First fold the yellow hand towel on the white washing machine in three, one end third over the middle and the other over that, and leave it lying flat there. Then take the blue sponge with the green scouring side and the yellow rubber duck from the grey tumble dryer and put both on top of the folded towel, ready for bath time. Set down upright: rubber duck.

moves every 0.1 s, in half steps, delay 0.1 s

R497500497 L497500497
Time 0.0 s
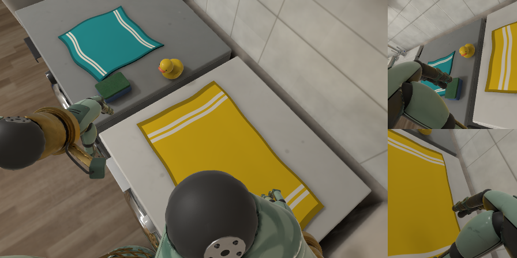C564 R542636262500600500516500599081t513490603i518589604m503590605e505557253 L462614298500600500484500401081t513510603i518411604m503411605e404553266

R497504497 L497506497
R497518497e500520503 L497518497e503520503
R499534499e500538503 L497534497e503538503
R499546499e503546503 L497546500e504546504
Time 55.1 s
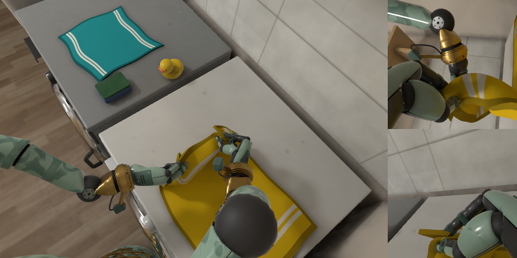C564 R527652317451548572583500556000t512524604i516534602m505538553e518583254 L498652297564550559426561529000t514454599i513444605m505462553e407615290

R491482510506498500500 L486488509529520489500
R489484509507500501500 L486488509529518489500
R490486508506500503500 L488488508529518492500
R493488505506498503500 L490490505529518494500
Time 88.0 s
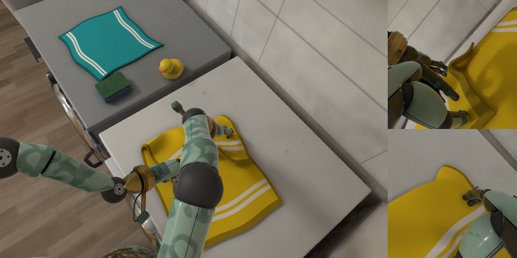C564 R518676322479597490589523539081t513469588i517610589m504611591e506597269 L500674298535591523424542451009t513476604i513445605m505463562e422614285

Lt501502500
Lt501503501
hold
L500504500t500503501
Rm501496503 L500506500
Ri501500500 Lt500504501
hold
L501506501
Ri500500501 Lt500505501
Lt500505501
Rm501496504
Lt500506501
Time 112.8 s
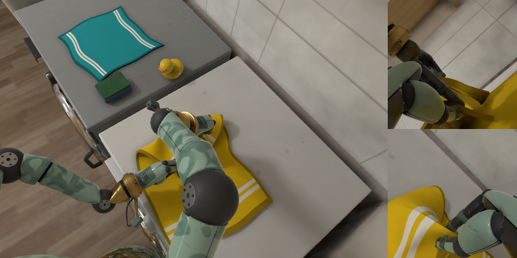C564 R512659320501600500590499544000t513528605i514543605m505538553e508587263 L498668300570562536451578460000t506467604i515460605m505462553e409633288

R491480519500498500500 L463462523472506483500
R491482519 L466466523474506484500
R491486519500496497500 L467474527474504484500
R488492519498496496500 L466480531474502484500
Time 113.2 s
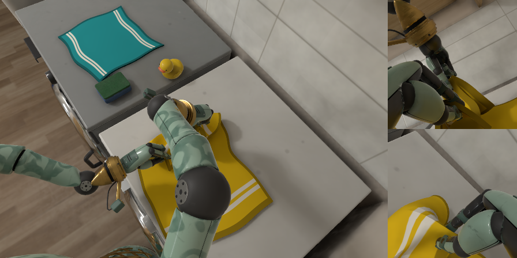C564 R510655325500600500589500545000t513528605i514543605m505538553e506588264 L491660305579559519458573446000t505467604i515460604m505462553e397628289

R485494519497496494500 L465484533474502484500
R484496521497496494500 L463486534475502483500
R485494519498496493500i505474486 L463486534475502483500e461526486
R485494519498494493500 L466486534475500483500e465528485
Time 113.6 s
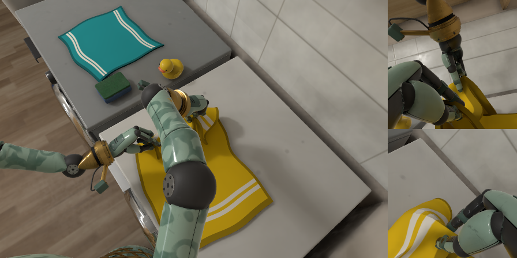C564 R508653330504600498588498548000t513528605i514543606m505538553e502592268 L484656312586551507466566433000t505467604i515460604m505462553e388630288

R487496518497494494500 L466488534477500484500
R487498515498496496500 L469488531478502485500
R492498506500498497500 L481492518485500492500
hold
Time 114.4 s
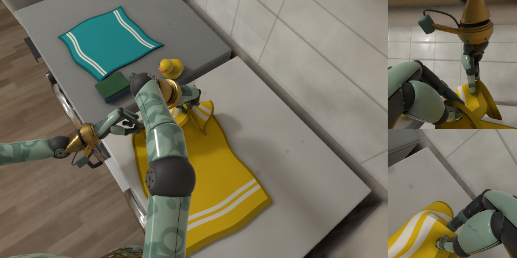C564 R504652335509600496586495552000t513528605i514543606m505538553e496597271 L475653321592540496473554421000t505467604i515461604m505462553e381636285

hold
hold
hold
R501498493 L502496491
R502500491 L504496490
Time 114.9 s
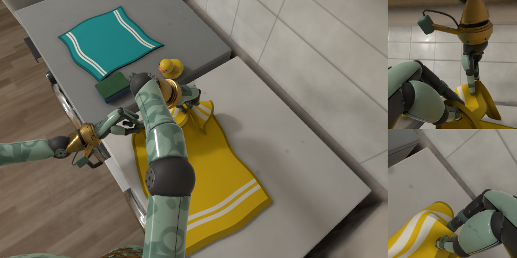C564 R504652335509600496585495552000t513528605i514543606m505538553e496597271 L475653321592540496473554421000t505467604i515461604m505462553e381636285

R502500491
hold
hold
hold
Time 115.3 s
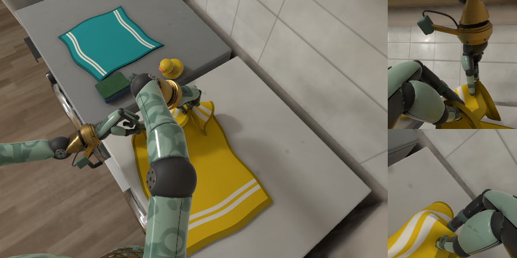C564 R504652335509600496586495552000t513528605i514543606m505538553e496596271 L476653321592540496473554421000t505467604i515461604m505462553e381635285

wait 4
R519504485507492498500 L515502487506500505500
R536508476515486495500e547470478 L530508479513500509500
R544510470518484495500 L537510474516500509500
R543512471517484496500 L537510474515498511500
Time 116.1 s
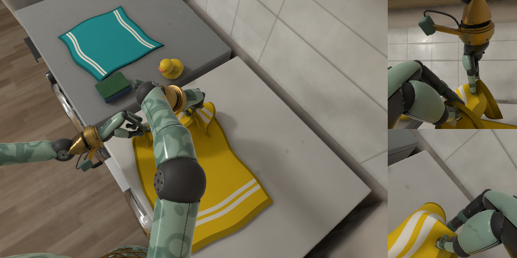C564 R509653333511599504582489557000t513528605i514543606m505538553e504590266 L480655319590544498471558424000t505467604i515461604m505462553e385634286

R540514474515484498500 L533512476516498512500
R536516476515486498500 L527514479516500512500
R527522479514488497500 L522520479515502511500
R520528481513488495500 L518524481516502509500
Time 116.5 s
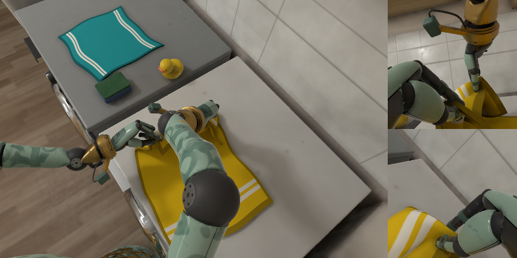C564 R518657328512598517574480564000t513528605i514544606m505538553e511586261 L487658314586551504466564431000t505467604i515460604m505462553e391633288

R516532482511488497500 L513528482516500509500
R512532487510490498500 L512528484516500509500
R508520491507494498500 L506518487
L501506493503500503500
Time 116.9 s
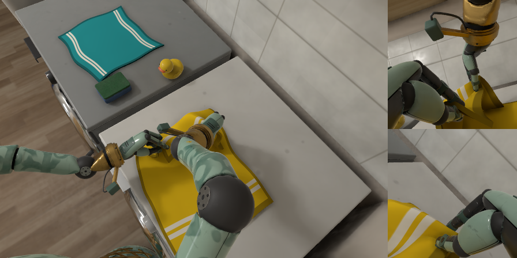C564 R522663326512596526568473568000t514528605i514544606m505538553e515589261 L490664311582556510461569439000t505467604i515460604m505462553e395635288

R497500497
hold
hold
hold
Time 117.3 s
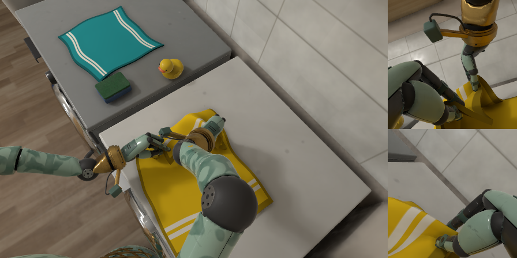C564 R522664325512596527568472568000t514529605i514544606m505538553e515589261 L490665311582556510460569439000t505467604i515460604m505462553e396634288

R499498499 L496498499
R497498500 L494498500
R497498500
L496500499
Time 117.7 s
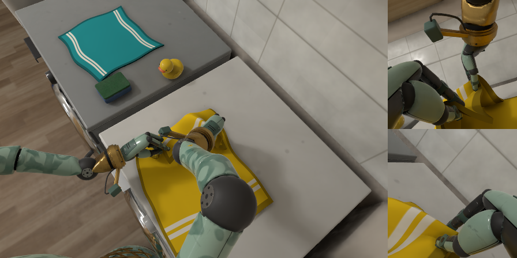C564 R521664326512596527568473568000t514528605i514544606m505538553e515589261 L490665312582556510460569439000t505467604i515460604m505462553e395634288

hold
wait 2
R498500496500500500500 L496498496
R495504490497502503500 L486498498501502499500
R489508485495506506500 L476498497504502498500
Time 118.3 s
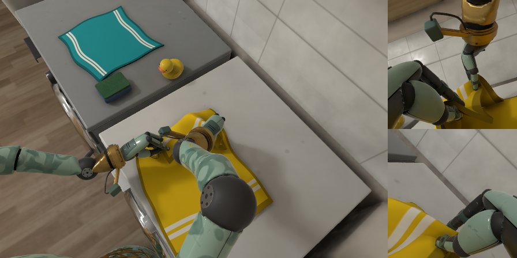C564 R521664326511596526568473568000t514528605i514544606m505538553e515589261 L489665312582556510460569439000t505467604i515460604m505462553e394635288

R488508484495506506500 L470500497504502501500
R489508482493506505500 L469500499503504500500
R491512481493506505500 L472500498506504500500
R492514479495506506500 L474502495507502501500e478510494
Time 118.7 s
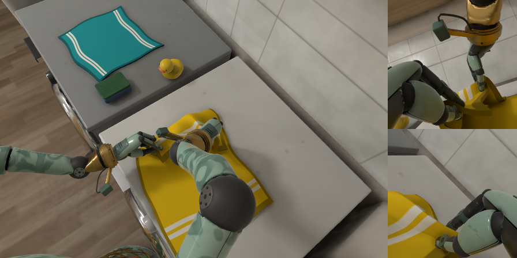C564 R519666322508597521572480566000t514528605i514544606m505538553e514588261 L484665312583556510459571443000t505467604i515460605m505462553e389635287

R492516479493506507500 L478506491509502502500
R493518478492506509500 L481508488510504504500t510478491
R495522476491506510500 L482510487514504505500
R496522478492504509500 L485510487514504505500
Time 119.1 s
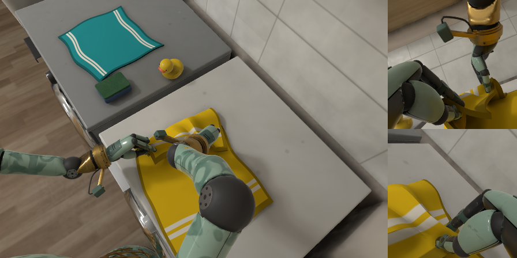C564 R517669319503599516576487564000t514528605i514544606m505538553e515589261 L480667311582556511457573448000t505466604i515460605m505462553e386636286

R498514485496502504500 L490506491509502502500
L494502495
hold
R501500499499502499500
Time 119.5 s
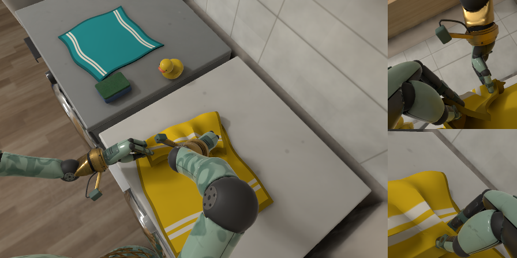C564 R516672316499599513577493563000t514528605i514544606m505538553e516590261 L479668309581557514455576454000t505466604i515460605m505462553e385637286

hold
hold
hold
hold
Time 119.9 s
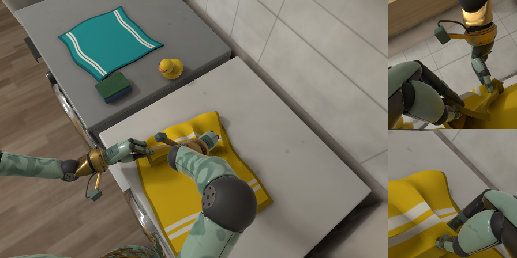C564 R516672316499599512578493563000t514528605i514544606m505538553e515590261 L479668309581557514454576454000t505466604i515460605m505462553e385636286

hold
R500500497501498499500
R496502504500490497500
R494504513498482496500
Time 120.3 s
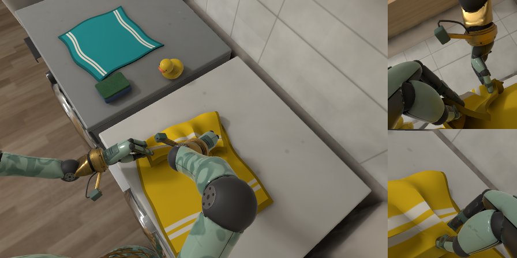C564 R516672316499599512577493563000t514528605i514544606m505538553e515590261 L479668309581557514454576454000t505466604i515460605m505462553e385636286

R491504516497478494500
R491504513497478497500
R493502507499486499500
hold
